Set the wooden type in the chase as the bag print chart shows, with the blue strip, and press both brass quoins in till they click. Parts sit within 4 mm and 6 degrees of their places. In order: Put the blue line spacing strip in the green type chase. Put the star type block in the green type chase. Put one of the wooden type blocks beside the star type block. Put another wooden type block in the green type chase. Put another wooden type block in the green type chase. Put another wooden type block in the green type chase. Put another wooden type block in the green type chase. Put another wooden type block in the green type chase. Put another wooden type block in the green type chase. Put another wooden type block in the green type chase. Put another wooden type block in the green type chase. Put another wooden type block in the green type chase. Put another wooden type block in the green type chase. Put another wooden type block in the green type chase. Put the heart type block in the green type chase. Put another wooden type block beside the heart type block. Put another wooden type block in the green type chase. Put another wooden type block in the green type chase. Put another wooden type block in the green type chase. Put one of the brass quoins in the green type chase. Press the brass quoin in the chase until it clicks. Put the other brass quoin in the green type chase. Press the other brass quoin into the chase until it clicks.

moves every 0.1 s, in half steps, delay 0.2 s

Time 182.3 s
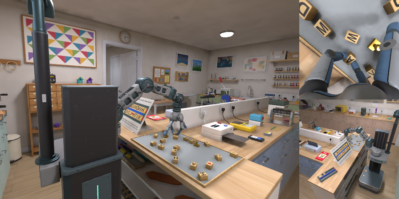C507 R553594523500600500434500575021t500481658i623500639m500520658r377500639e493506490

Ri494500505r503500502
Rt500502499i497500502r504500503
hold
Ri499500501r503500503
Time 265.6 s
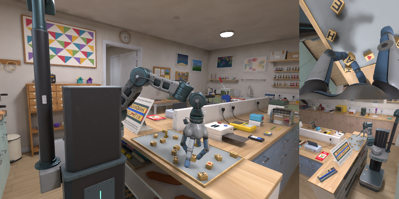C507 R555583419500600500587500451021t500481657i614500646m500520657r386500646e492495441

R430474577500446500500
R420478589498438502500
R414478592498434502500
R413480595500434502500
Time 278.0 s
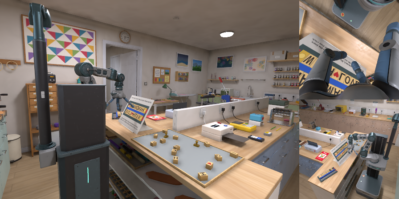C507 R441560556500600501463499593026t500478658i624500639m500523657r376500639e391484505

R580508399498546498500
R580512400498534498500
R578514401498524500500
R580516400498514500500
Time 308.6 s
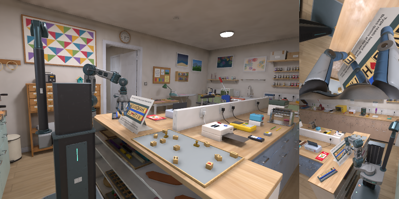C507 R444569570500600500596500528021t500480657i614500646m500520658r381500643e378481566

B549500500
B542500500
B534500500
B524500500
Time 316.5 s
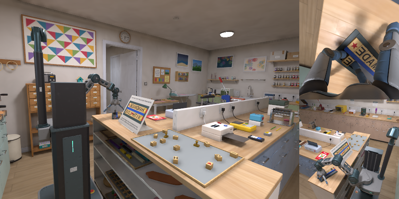C507 R401595686500600500523500403029t500476657i624500639m500524658r376500638e357497638

R502438491500494500500m500498500
R507444474500480500500t500502499i499500501m500495498r503500503
R509458455500466500500t500501500i501500499m500499500r499500500
R517466431500452500500
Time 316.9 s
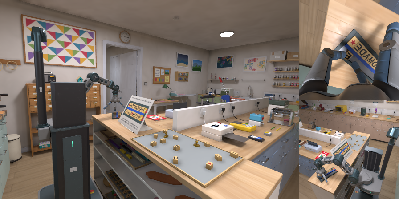C507 R402586685500600500524500403029t500476657i624500639m500524658r376500638e355494636

R522466416500440500500i501500499
R525466409498434500500
R523464410498432500500
R523464410498430500500
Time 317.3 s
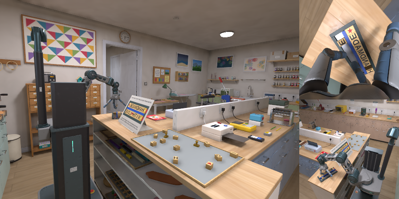C507 R405577672501600501555500417027t500477657i624500638m500522657r376500638e353488626

R524464407498430500500
R524466407498432500500e498484447
R523466410498432500500
R525464409498432500500
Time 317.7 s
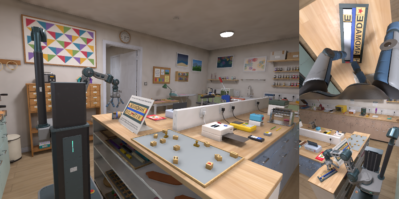C507 R410570652501600501589500454027t500477657i624500638m500523658r376500638e351483615

R523464410498432500500
R523466410498434500500
R524468414498436500500
R520472427498444502500
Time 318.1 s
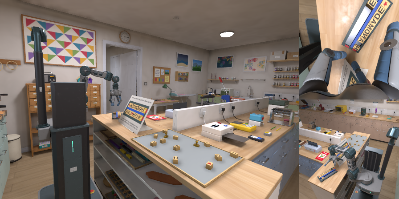C507 R415562633501600501600499503027t500477657i624500638m500523658r376500638e349481604

R515476442498456502500
R510484459498470500500
R507490474498482498500
R504496489498492500500
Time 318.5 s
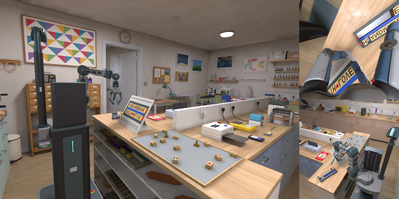C507 R419556617500600501591499542027t500477657i624500638m500523658r376500638e350480598

hold
hold
hold
hold
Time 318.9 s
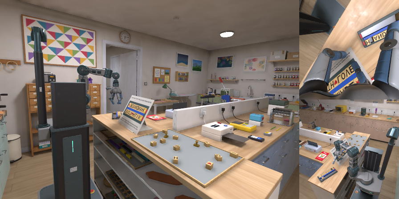C507 R420555614500600500587500550027t500477657i624500638m500523658r376500638e350480597

hold
B498500500
B493500500
B484500500
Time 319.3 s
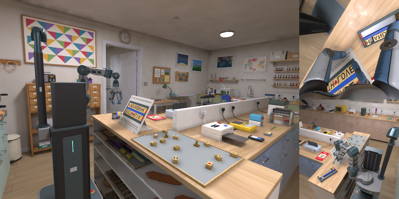C507 R420555614500600500587500550027t500477657i624500638m500523658r376500638e350480597

B475500499
B467500499
B460500499
B453500499
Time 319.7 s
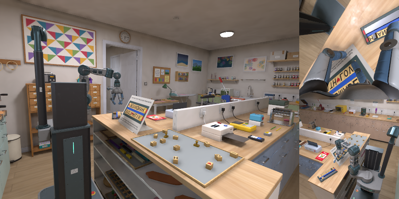C507 R425555607500600500587500550027t500477657i624500638m500523658r376500638e354480592

B447500498
B442500498
B438500498
B435500498
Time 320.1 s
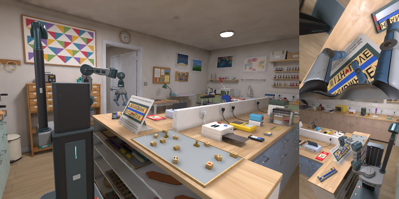C507 R438555590500600500587500549027t500477657i624500638m500523658r376500638e367480576

B433500498
B431500498
B431500498
B432500498
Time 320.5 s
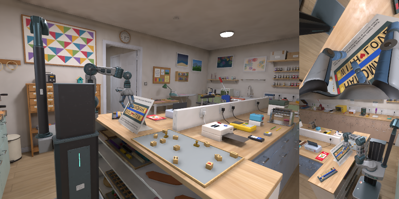C507 R456555566500600500587500549027t500477657i624500638m500523658r376500638e384480553

B435500498
B438500498
B442500498
B447500499
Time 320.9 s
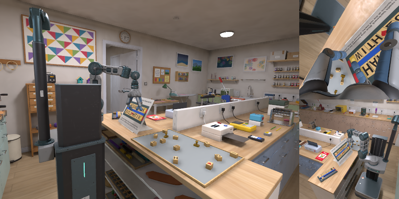C507 R474555542500600500587500548027t500477657i624500638m500523658r376500638e402480529

B453500499
B460500499
B468500499
B476500500
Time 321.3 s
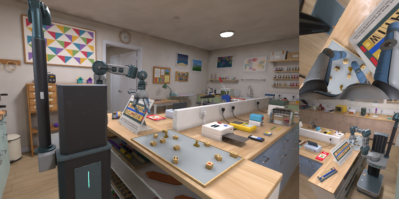C507 R488555523500600500588500548027t500477657i624500638m500523658r376500638e417480509

B484500500
B492500500
hold
hold
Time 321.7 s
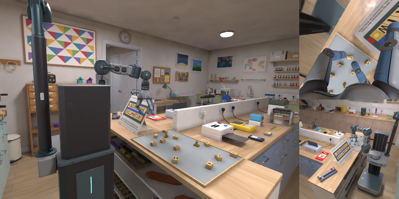C507 R494555515500600500588500548027t500477657i624500638m500523658r376500638e423480500

hold
hold
R510502498500494500500
R522506498500486500500
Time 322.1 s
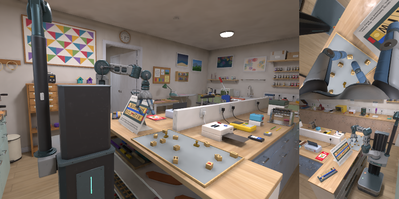C507 R494555515500600500588500548027t500477657i624500638m500523658r376500638e424480500

R544514495500476500500
R564520493500464500500
R586528491500452500500
R600532490500446500500
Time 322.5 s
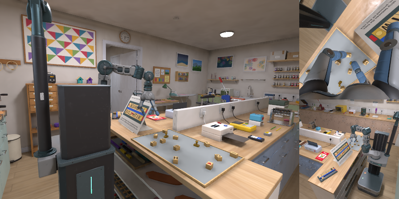C507 R500557515500600500581500559027t500477657i624500638m500523658r376500638e429481500

R603536494502450498500
R600536501502460498500
R588534511
R578534523500504498500
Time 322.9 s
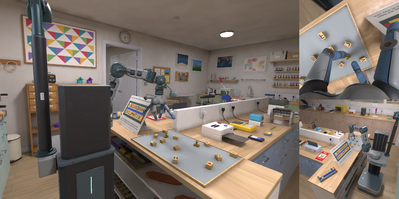C507 R520564513499600500554500584027t500477657i624500638m500523658r376500638e449484499

R569534539500526498500
R559536551502540498500
R538534560502536498500
R516530562502524498500
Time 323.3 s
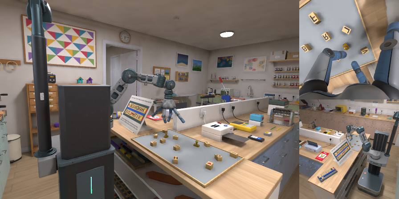C507 R537571519499600500559501581027t500477657i624500638m500523658r376500638e467493501

R496526560500504498500
R483522550500490498500
R483514536502488498500
R486506523502490498500
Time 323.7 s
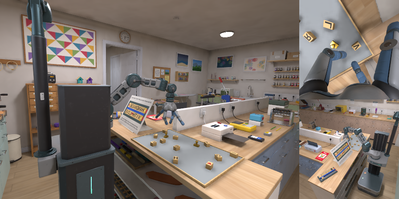C507 R539578531499600500568501573027t500477657i624500638m500523658r376500638e473500508

R494504509
R497502505
hold
hold
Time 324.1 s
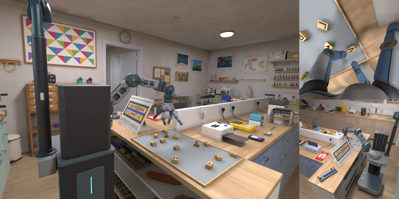C507 R537579535500600500564500577027t500477657i624500638m500523658r376500638e471499511

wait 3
R496512503
R491526506
R489540508
R489546508
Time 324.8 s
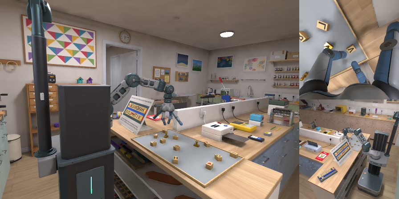C507 R537580536500600500564500577027t500477657i624500638m500523658r376500638e471499511

R493546505
R495540503
R496530501
R498520500
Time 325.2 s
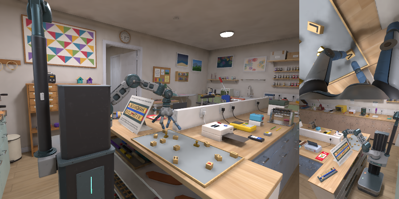C507 R535589537500600500564500577027t500477657i624500638m500523658r376500638e471501513

R500510500
hold
hold
R500500500t500505500m500495500
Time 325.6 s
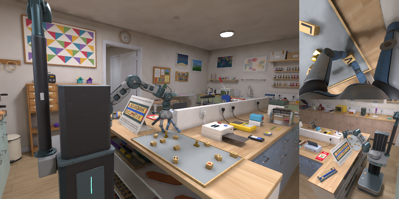C507 R534594537500600500564500577027t500477657i624500638m500523658r376500638e472502513

hold
Rt500505500m500495500
Rt500501499m500497498
Rt500502498i497500503m500495497r503500502
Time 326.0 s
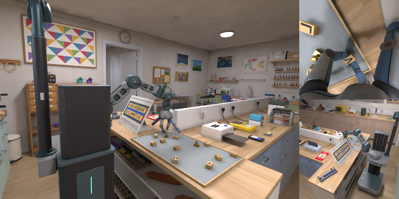C507 R534594537500600500564500577022t500480658i624500638m500520658r376500638e472502513

Ri495500504r504500504
Rt500504499i495500504m500495498r505500504
Ri496500504r507500505
Ri494500504r505500504
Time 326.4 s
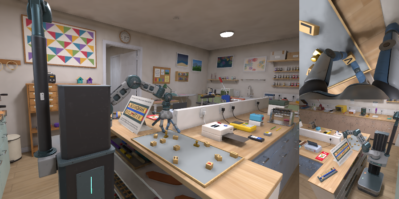C507 R534594537500600500564500577021t500480657i621500641m500519657r378500640e472502513

Ri495500504r505500504
R500492500
R500480500
R500460500
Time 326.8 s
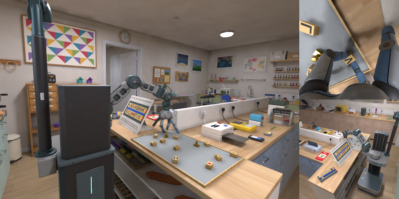C507 R534594537500600500564500577021t500480658i615500645m500520658r385500645e472502513

R502438498
R510434488498496500500
R521446473498490500500
R532458457500482502500
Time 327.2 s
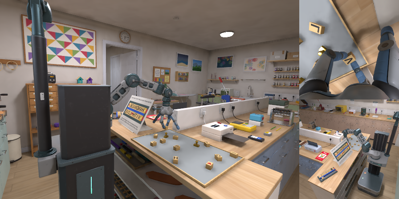C507 R535584537500600500564500577021t500480658i614500646m500520658r386500646e470500512

R535458440500476502500
R519454433500470500500
R490450441500468500500
R454446454500468500500
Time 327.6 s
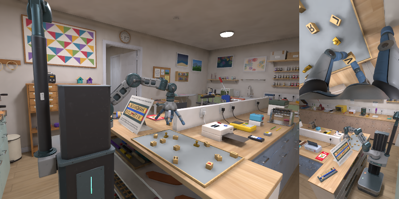C507 R541575527500600500552500585021t500480658i614500646m500520658r386500646e472499507

R424442466500468500500
R402442481498470500500
R391448493498474500500
R387456504498480502500e395462486
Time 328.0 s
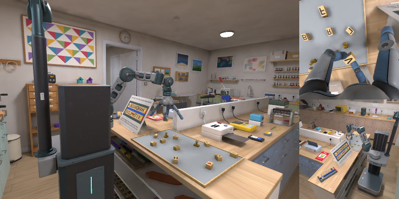C507 R530563518501600501530499595021t500480658i614500646m500520658r386500646e463490501

R385460515498484502500
R384466523498486502500
R384470533498490502500
R388476541498494502500
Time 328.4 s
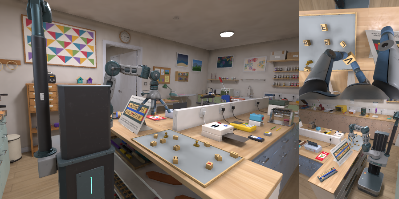C507 R507554519501600500516500599021t500480658i614500646m500520658r386500646e440482498

R391480546
R401486546
R418488541501500504500
R441492532
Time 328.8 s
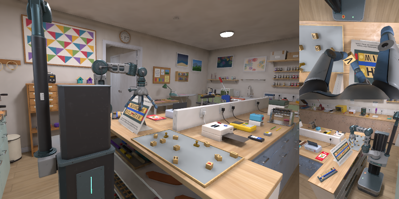C507 R484549528501600500512500599021t500480658i614500646m500520658r386500646e420481497

R461496520
R478498513
R491498506
hold
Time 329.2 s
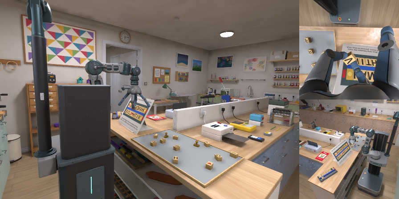C507 R472548533500600500511500599021t500480658i614500646m500520658r386500646e411481496

R500500500
hold
hold
B507500500
B519500500
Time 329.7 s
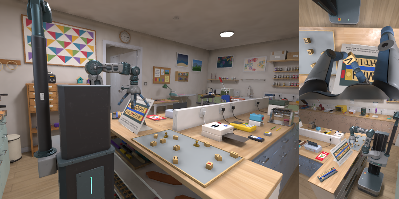C507 R472548534500600500512500599021t500480658i614500646m500520658r386500646e410481496

B532500501
B543500502
B551500503
B557500503
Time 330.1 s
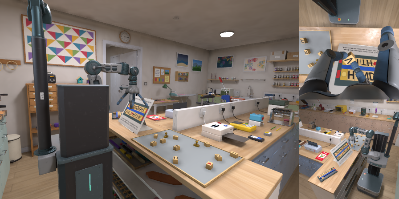C507 R467548540499600500511500599021t500480658i614500646m500520658r386500646e406481503

B561500504
B562500503
B558500503
B552500503
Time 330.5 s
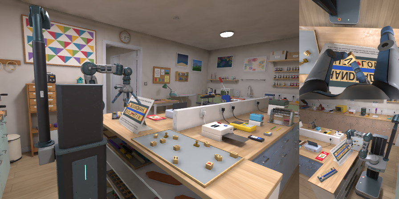C507 R452548560499600500511500599021t500480658i614500646m500520658r386500646e391481523

B543500503
B532500502
B519500501
hold
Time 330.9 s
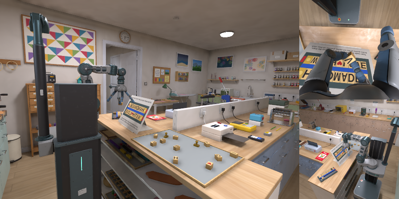C507 R437548580500600500510500600021t500480658i614500646m500520658r386500646e376481541

hold
R492502510 B500500500
R477506527500496500500
R458510553500494500500
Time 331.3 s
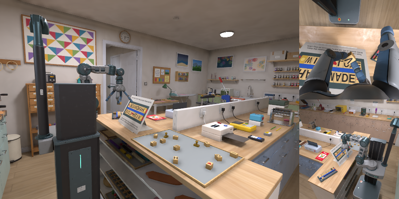C507 R434548583500600500510500600021t500480658i614500646m500520658r386500646e373481545

R443514571500492500500
R430520587500490500500
R423522597500488500500
R426524600502488500500
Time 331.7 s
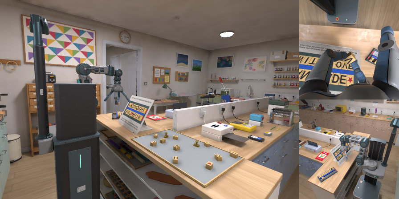C507 R426550594500600500506500600021t500480658i614500646m500520658r386500646e371481547

R431528603502486500500
R440534608502484500500
R450540610502482502500
R467548613502482502500
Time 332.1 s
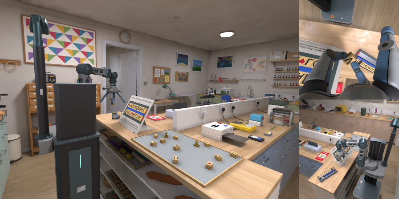C507 R411555614500600499497501600021t500480658i614500646m500520658r386500646e370480556

R481556612502482500500
R492562614502480500500
R498564613504480499500
R501564610504480499500
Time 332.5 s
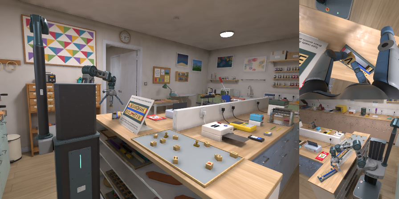C507 R403565638500600499484501599021t500480658i614500646m500520658r386500646e375483574

R501560606504480499500
R502554593502482502500
R503544577502486502500
R504530552504492499500
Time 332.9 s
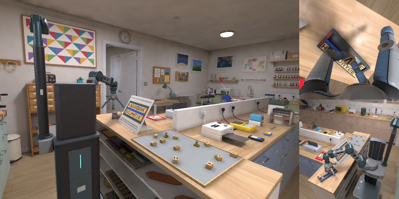C507 R402578661500600499470501595021t500480658i614500646m500520658r386500646e380494595

R504518532504494499500
R503508514
hold
hold
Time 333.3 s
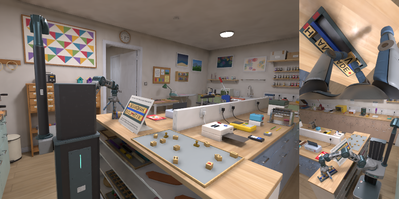C507 R402585673499600499463500593021t500480658i614500646m500520658r386500646e382504606

R502498500
hold
hold
hold
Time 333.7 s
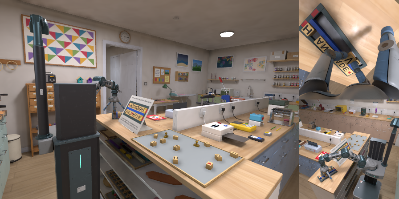C507 R402585673499600500462500593021t500480658i614500646m500520658r386500646e382504606

R500510500
R500522502500500498500
R500526502
R498520502
